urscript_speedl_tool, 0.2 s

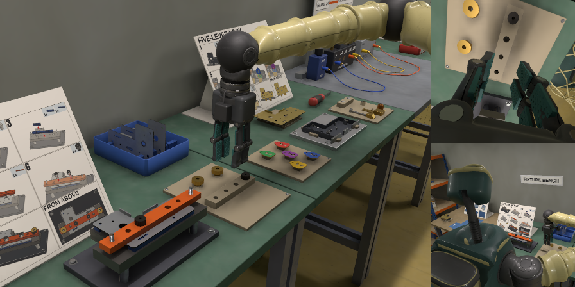R 59 474 969, 1 100 -1, 80 -1 -60, 38. Camera 594, 2 42 91, 100 -5 0

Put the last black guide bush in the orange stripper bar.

speedl(in_tool([0.204, -0.011, 0.080, 0.00, 0.00, 0.00]), a=5)
rq_move(169)
